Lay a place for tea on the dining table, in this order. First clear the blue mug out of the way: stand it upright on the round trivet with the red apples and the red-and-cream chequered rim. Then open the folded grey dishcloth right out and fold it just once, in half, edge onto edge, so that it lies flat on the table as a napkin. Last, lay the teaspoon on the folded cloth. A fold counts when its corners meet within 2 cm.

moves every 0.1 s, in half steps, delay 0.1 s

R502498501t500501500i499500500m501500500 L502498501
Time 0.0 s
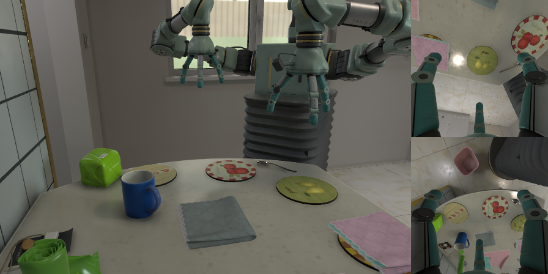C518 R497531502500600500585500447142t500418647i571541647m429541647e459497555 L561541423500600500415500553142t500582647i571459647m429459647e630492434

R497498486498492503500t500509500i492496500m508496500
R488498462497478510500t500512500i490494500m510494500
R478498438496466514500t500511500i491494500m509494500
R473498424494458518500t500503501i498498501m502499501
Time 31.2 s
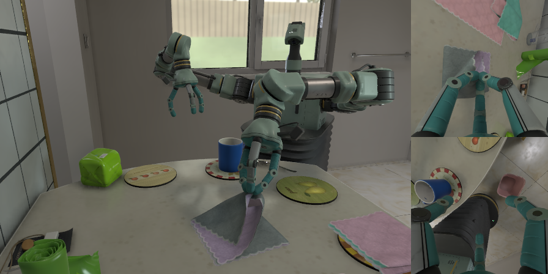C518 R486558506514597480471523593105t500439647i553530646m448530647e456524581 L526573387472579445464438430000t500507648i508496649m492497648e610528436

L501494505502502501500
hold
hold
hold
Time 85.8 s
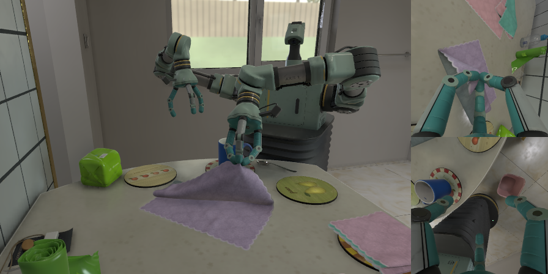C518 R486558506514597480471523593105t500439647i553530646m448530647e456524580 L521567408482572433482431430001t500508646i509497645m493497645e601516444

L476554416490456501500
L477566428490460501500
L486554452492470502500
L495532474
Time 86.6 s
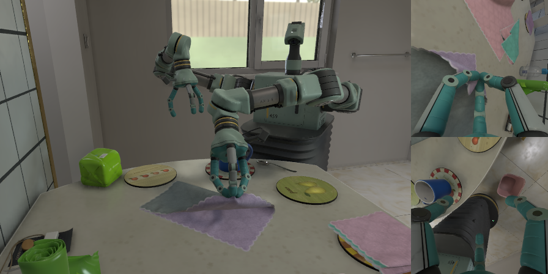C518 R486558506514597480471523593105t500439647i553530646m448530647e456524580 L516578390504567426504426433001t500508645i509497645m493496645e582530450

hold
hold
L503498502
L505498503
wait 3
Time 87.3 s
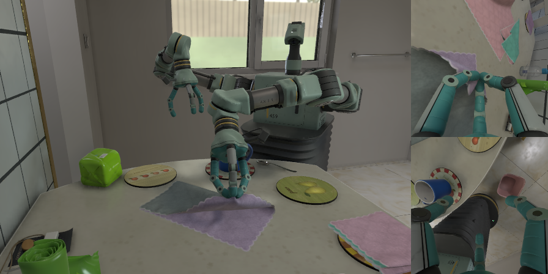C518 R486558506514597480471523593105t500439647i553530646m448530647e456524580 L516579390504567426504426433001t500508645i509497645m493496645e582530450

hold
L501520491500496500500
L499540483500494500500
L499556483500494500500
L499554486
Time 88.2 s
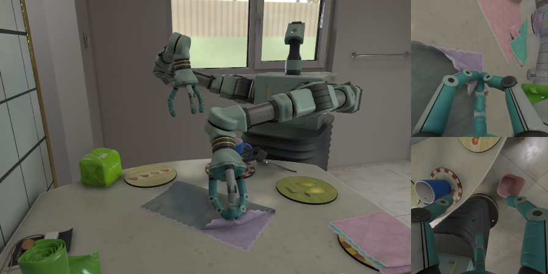C518 R486558506514597480471523593105t500439647i553530646m448530647e456524580 L515591387507567426506426433001t500508645i509497645m493496645e578539451

hold
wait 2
Lt500494497
Lt500499498i495500497m504501497
Lt500509500i504495500m494496500
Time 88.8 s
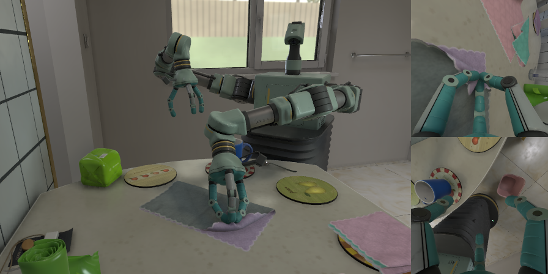C518 R486558506514597480471523593105t500439647i553530646m448530647e456524580 L515592387507567426506425434001t500508646i509497645m493496645e578540451

Lt500515501i511492501m487492501
Lt500514502i512491502m487492502
hold
Li503498501
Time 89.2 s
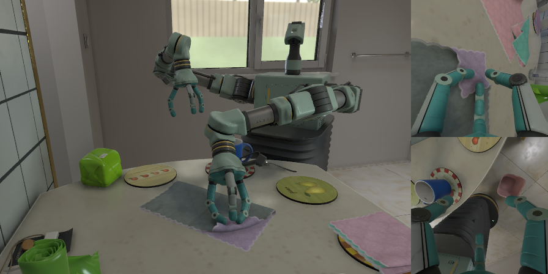C518 R486558506514597480471523593105t500439647i553530646m448530647e456524580 L515593387507567426506426434027t500522646i519489646m481489646e578540451

Lt500501500m499499500
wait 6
L503494499
L504484498
L504470498
L506450501
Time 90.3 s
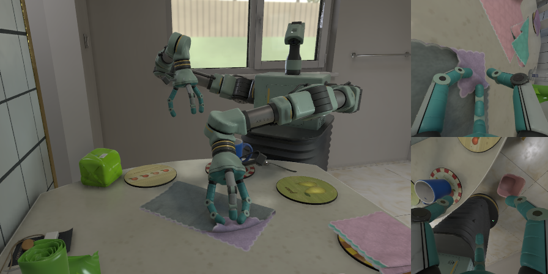C518 R486558506514597480471523593105t500439647i553530646m448530647e456524580 L515592386507567426506426434031t500524647i520488647m479488646e578540451

L508434510502500501500t500497500i498501500m502501500
L516426528506504501500t500496499i495503498m504502499
L527428549512510500500t500498500i498501500m502501500
L543444577521518501500t500497499i496502499m503502499
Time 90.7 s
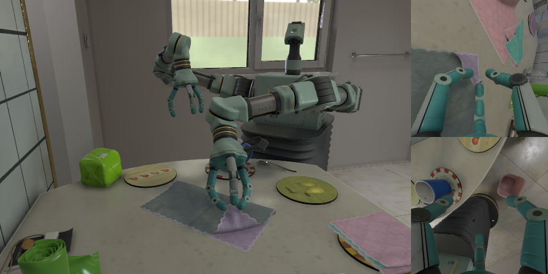C518 R486558506514597480471523593105t500439647i553530646m448530647e456524580 L516582389506568427505427432026t500521646i518490646m482489646e580534451

L556460598528524500500t500500501i501500501m500500501
L564472615532528501500
L569478623535530500500
L570482628535532500500i501499500
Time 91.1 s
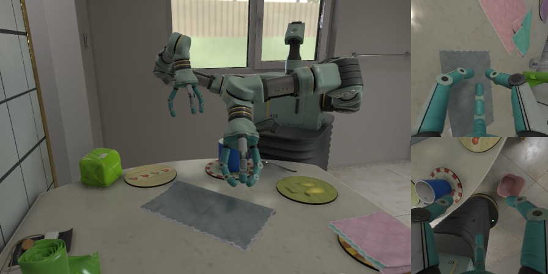C518 R486558506514597480471523593105t500439647i553530646m448530647e456524580 L524576404497577437496437423025t500521647i518490647m482489647e594522445

L569486630537532501500
L569486630537532501500
L570486628537532501500
L569486627535532500500
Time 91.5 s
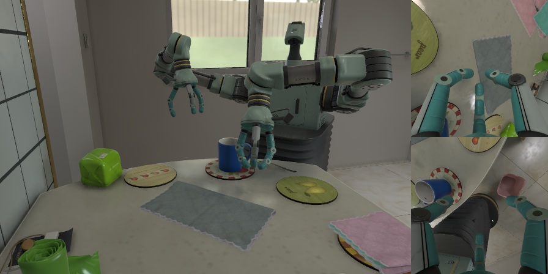C518 R486558506514597480471523593105t500439647i553530646m448530647e456524581 L534574424487588454482452414026t500521647i518489647m482489647e609517440

L569486627535532500500
L569488627536532498500
L569488627538532499500
L569488627538532499500
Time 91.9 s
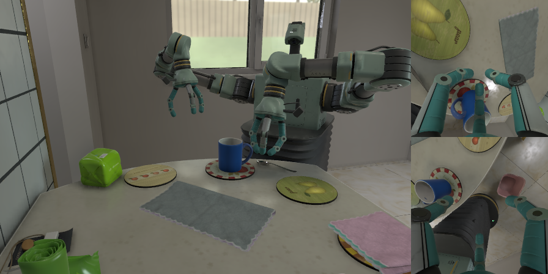C518 R486558506514597480471523593105t500439647i553530646m448530647e456524581 L544573445480594473467468411026t500521647i518489647m482489647e621516438

L567492626537530501500
L562502616535530500500
L554520602532528501500
L540550577523522500500
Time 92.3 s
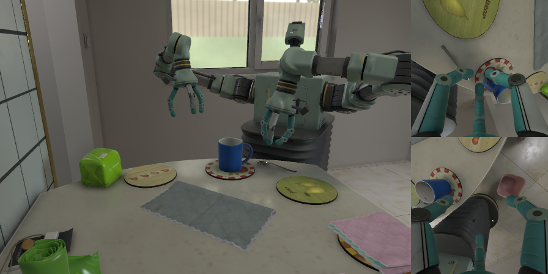C518 R486558506514597480471523593105t500439647i553530646m448530647e456524581 L554572464477597495452484413026t500521647i518489647m482489647e629520435

L528574554516512500500
L517564531
hold
L505514508
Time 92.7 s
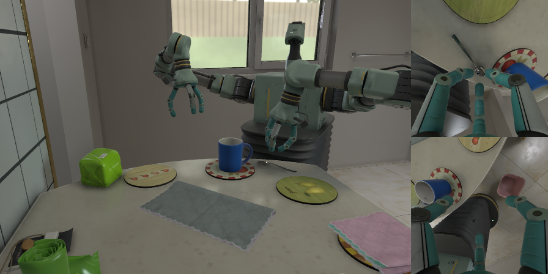C518 R486558506514597480471523593105t500439647i553530646m448530647e456524580 L558581473477597504446491416026t500521647i518489647m482489647e630529433

hold
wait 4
L500498500
L501498498
hold
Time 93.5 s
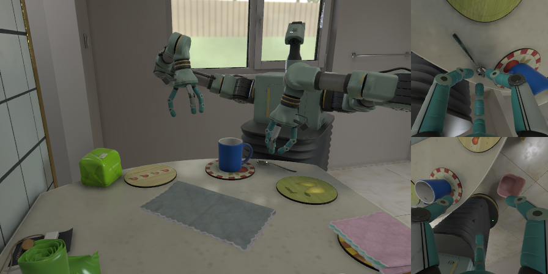C518 R486558506514597480471523593105t500439647i553530646m448530647e456524580 L558583473477597505446492416026t500521647i518489647m482489647e630530432

hold
hold
L502498501
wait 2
L501520503498500499500
L501540503
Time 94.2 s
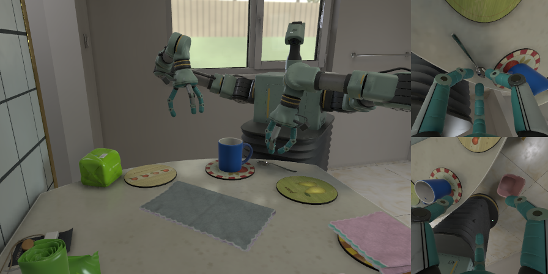C518 R486558506514597480471523593105t500439647i553530646m448530647e456524580 L558583473477597505446492416026t500521647i518489647m482489647e630530432

L502554504
L502556504498500499500
L503546502
L503534502t500495500i496502500m504503500
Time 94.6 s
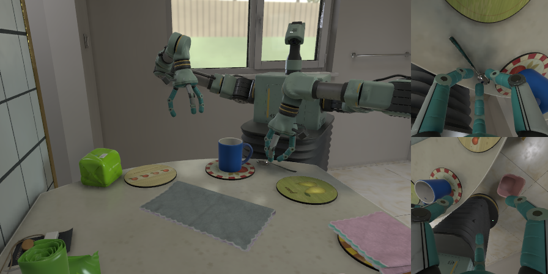C518 R486558506514597480471523593105t500439647i553530646m448530647e456524580 L558591473478597504446491416026t500521647i518489647m482489647e629534432

L502522501t500494500m505503500
L502514501t500494500i496503500m505503500
L502508501t500494500i496503500m505503500
Lt500494500i496503500m501500500
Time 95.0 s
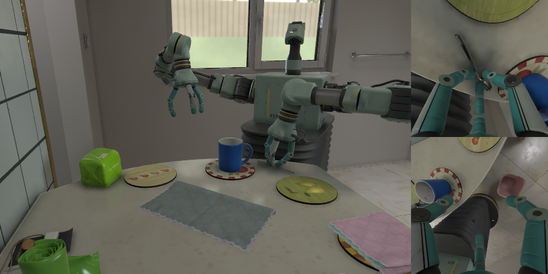C518 R486558506514597480471523593105t500439647i553530646m448530647e456524580 L558595474478598504446491416015t500514647i514492647m486492647e628537431

L502502501t500494500i495502500
Lt500494500i495503500
L502500501t500497499i498502499m503502499
L502500501t500494496i494505495m509506495
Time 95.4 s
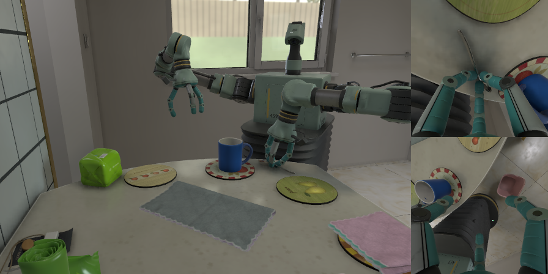C518 R486558506514597480471523593105t500439647i553530646m448530647e456524580 L558596474478598504446491416008t500509648i510493648m487492647e628538431

Lt500490493i489508492m514509492
Lt500490494i488508492m514509492
Lt500492495i493506496m508505496
L502498501t500493496i497504498m505504497
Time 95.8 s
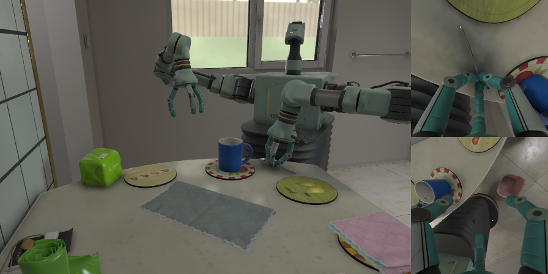C518 R486558506514597480471523593105t500439647i553530646m448530647e456524580 L558596474478598504446491416000t500508646i505495644m492495645e628538431

Li499505498
Lm504505497
hold
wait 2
L503492499
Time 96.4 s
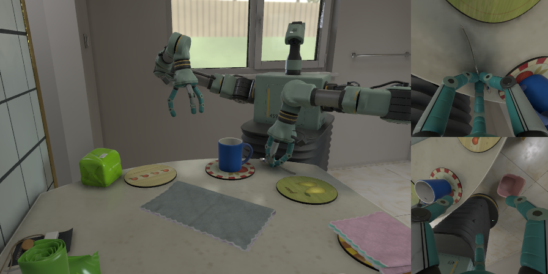C518 R486558506514597480471523593105t500439647i553530646m448530647e456524580 L558596474478598504446491416001t500508646i506495644m492495645e628538431

L503484499t500492496i499506499
L503478499
L503476502
L503474502
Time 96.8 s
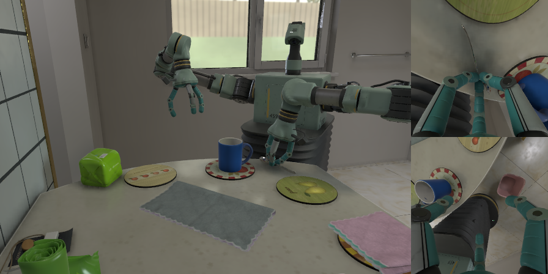C518 R486558506514597480471523593105t500439647i553530646m448530647e456524580 L558595473478598504446491416001t500508646i507495645m492495645e628537431

L503470502
L502466501t500491495i499506498m503505498
L502464501
L502472501
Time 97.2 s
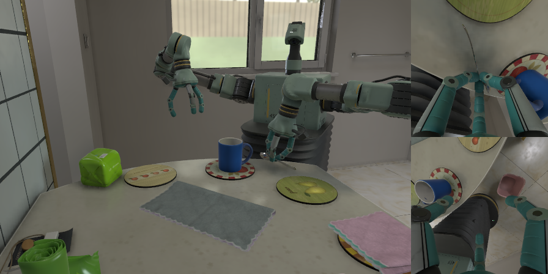C518 R486558506514597480471523593105t500439647i553530646m448530647e456524580 L558591474478598504446491416001t500508646i507495645m492495645e628535432

hold
hold
hold
Lt500490494i500506498
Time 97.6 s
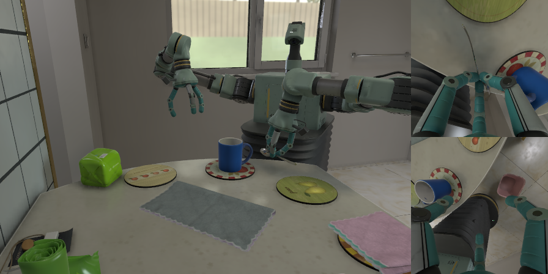C518 R486558506514597480471523593105t500439647i553530646m448530647e456524580 L558587474478598504446491416001t500508646i507495645m492495645e628533432

hold
L504494498
L512486488
L519476476
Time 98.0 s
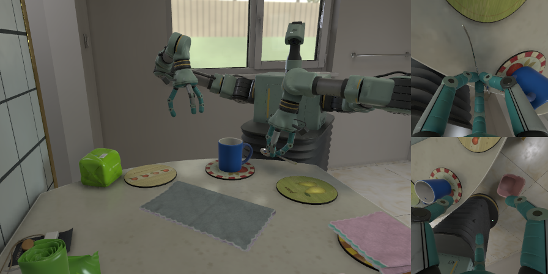C518 R486558506514597480471523593105t500439647i553530646m448530647e456524580 L558587473478598504446491416001t500508646i507495644m492495645e629532432

L520468463
L514468453
L499470443
L485474435499500502500
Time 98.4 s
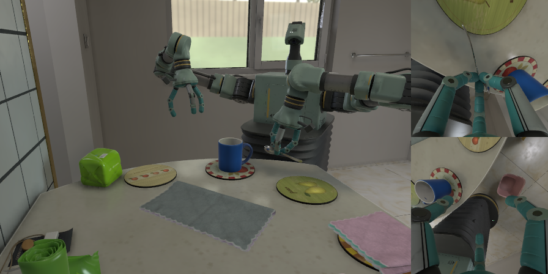C518 R486558506514597480471523593105t500439647i553530646m448530647e456524580 L560583468478597504446491416001t500508646i507495644m492495645e634531432

L468480425
L457484416i501506499m503506497
L447488413498500503500
L440490413
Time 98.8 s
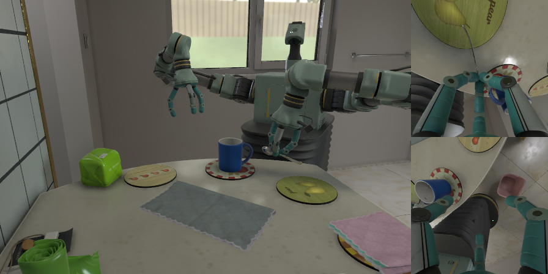C518 R486558506514597480471523593105t500439647i553530646m448530647e456524580 L555580456478597504446491416001t500508646i507495645m492495645e635529432

L434492415497498505500
L430498419
L425502423495498504500
L420506427
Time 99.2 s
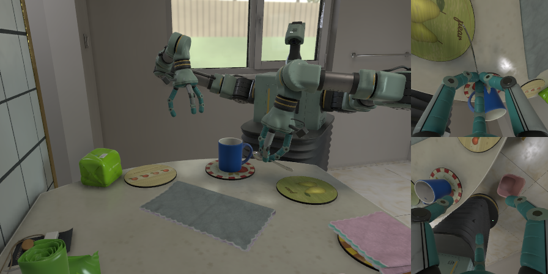C518 R486558506514597480471523593105t500439647i553530646m448530647e456524580 L544579442476597503447489416001t500508646i507495645m492495645e629529433

L415508431495500504500t499489494i498507498m505507496
L412512433t499488493i497508497m506508495
L411512435m507509495
L409514434495500504500
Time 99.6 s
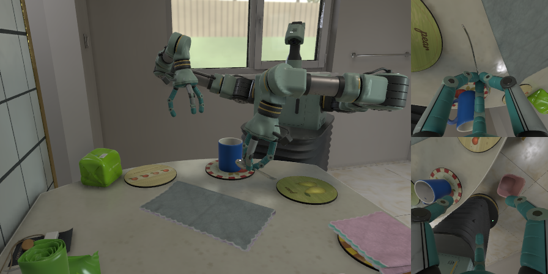C518 R486558506514597480471523593105t500439647i553530646m448530647e456524581 L531581431475597502447487416001t500508646i507496644m492496645e618530434

L411514435t499488494
L411514435495500504500t499488494i498508497m506508495
L415514440
L422518444497500505500
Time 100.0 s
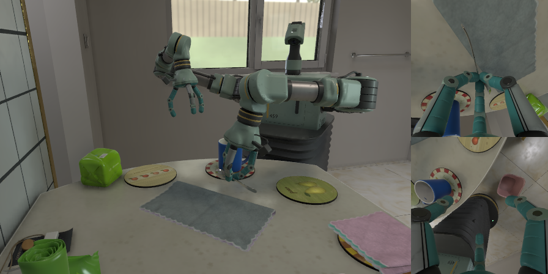C518 R486558506514597480471523593105t500439647i553530646m448530647e456524581 L516584420474596500447486416001t500508646i507496644m492496645e602533438

L438524456
L456530469
L475534483
L489536491t499489494i500506499m504507497
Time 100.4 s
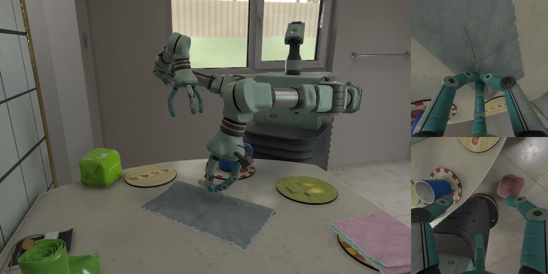C518 R486558506514597480471523593105t500439647i553530646m448530647e456524581 L506588413472596500447484417001t500508646i507496644m492496645e585536446

L498532496t499491495i501505499m502505497
L503528499497498501500t499491495
Lt499490494
Lt499489494
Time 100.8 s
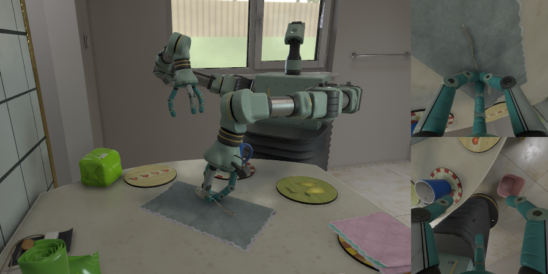C518 R486558506514597480471523593105t500439647i553530646m448530647e456524580 L504594412472596499447484417001t500508646i507496645m491496645e582540448

L503500502
hold
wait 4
L507496504
L509496505
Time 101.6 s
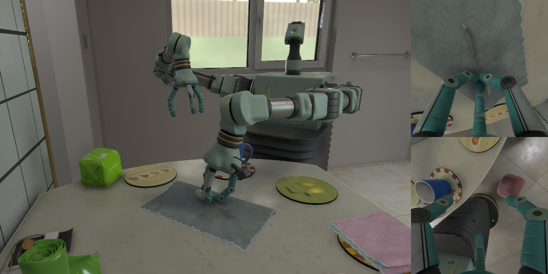C518 R486558506514597480471523593105t500439647i553530646m448530647e456524581 L504594412472596498448483416001t500508646i507496645m491495645e583541447

hold
hold
hold
hold
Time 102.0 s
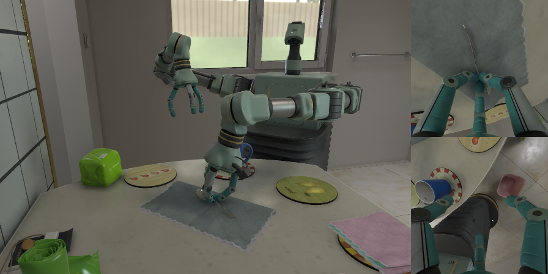C518 R486558506514597480471523593105t500439647i553530646m448530647e456524581 L505594412472596498448483416001t500508646i507496645m491495645e584541447

L502498504t500495497i500503499m502503499
Lt500499500i499500500m501500500
Lt500502500i501499500m499499500
Lt500503500i503499500m497499500
Lt500503499i505499500m496499500
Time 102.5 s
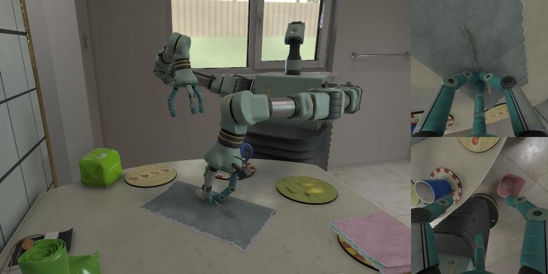C518 R486558506514597480471523593105t500439647i553530646m448530647e456524581 L505594412472596498448483416003t500509647i507494645m491494645e584541447

Lt500510500i509496501m492496501
hold
Li506497501
Lt500503500i503498501m498498501
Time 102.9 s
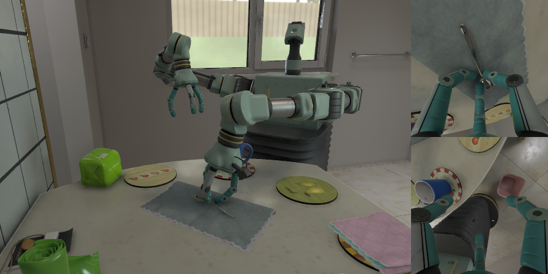C518 R486558506514597480471523593105t500439647i553530646m448530647e456524581 L505594412472596498448483416019t500518646i515491645m484492646e584541447

hold
hold
hold
hold
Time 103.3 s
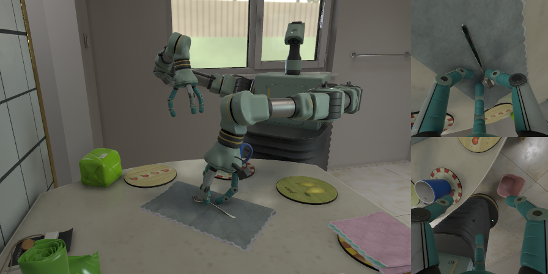C518 R486558506514597480471523593105t500439647i553530646m448530647e456524581 L505594412472596498448483416025t500521646i517490646m482490647e584541447

hold
hold
hold
L503492502
L503480502
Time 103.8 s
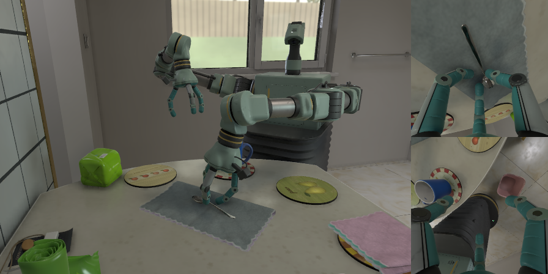C518 R486558506514597480471523593105t500439647i553530646m448530647e456524581 L505594412472596498448483416025t500521646i517490646m482490647e584541447

L504468505
L504456505
L513440510
L522418518
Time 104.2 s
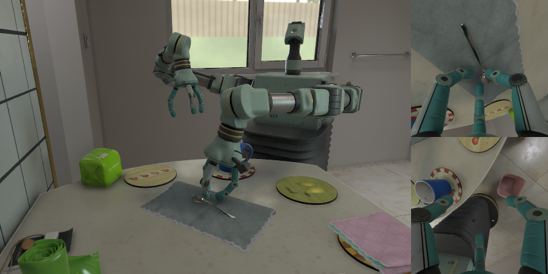C518 R486558506514597480471523593105t500439647i553530646m448530647e456524581 L505590413472596498448483416025t500521646i518490646m482490647e584538447

L540402526
L556396535
L575402542
L591416547
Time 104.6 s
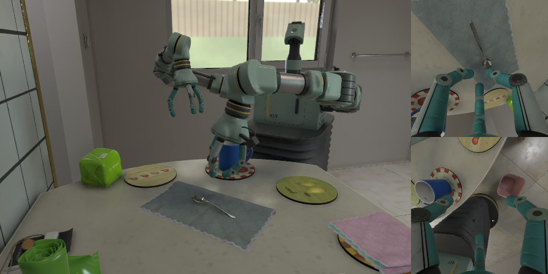C518 R486558506514597480471523593105t500439647i553530646m448530647e456524580 L510575416472596498448483416025t500521646i518490646m482490647e590530445

L605428551
L614436551
L620440553
L622442554503502499500
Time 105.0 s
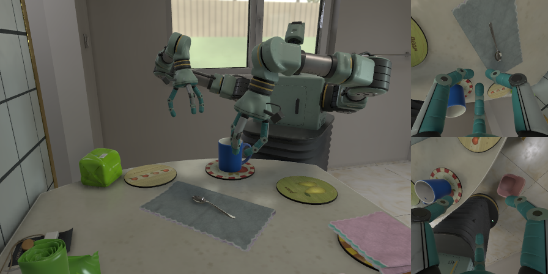C518 R486558506514597480471523593105t500439647i553530646m448530647e456524581 L526564424471596498448482416025t500521646i518490646m482490647e608521439

L602452544
L566468530
L533484515
hold
